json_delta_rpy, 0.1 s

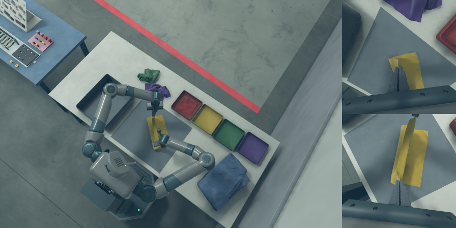R 433 -64 914, 1 19 -98, 79 -61 -11, 2. L 606 124 913, -19 -3 -98, 68 -73 -11, 2. Base. Camera 31 -339 2976, 30 16 -94, 58 -81 5

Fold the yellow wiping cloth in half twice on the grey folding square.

{"right": {"position": {"x": 2.6, "y": -1.8, "z": -2.4}, "rotation": {"roll": 0.5, "pitch": 0.6, "yaw": -3.1}, "grip": 0.02}, "left": {"position": {"x": 2.6, "y": -1.1, "z": -1.9}, "rotation": {"roll": 1.2, "pitch": 1.0, "yaw": 3.2}, "grip": 0.04}}
